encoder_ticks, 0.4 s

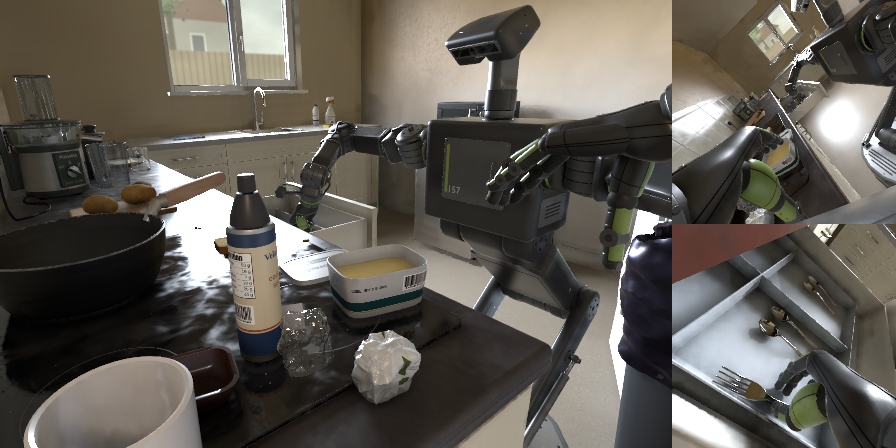R joints 61 93 -78 131 -116 90 -49, 289 -421 23, 0 27 -96, 0 -96 -27, 13, tips 15 32 125, 24 61 125, 6 61 125, -10 40 66, -21 39 60. L joints 86 55 -44 62 128 -115 -66, 451 341 317, 0 -32 -95, 12 94 -31, 96, tips 15 12 123, 21 -106 124, 4 -107 125, -13 -107 122, -28 -104 103. Torso joints 296. Camera 856 514 445, -56 -77 -31, -80 60 -2
2738,3111,1166,3543,725,3076,1495,13,15,32,125,24,61,125,6,61,125,-10,40,66,-21,39,60,3022,2673,1551,2753,3501,745,1300,96,15,12,123,21,-106,124,4,-107,125,-13,-107,122,-28,-104,103,296

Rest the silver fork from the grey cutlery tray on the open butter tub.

2736,3118,1166,3535,724,3068,1483,13,15,33,125,24,61,125,6,61,125,-10,40,66,-21,39,59,3022,2673,1551,2753,3501,745,1300,96,15,12,123,21,-106,124,4,-107,125,-13,-107,122,-28,-105,102,296
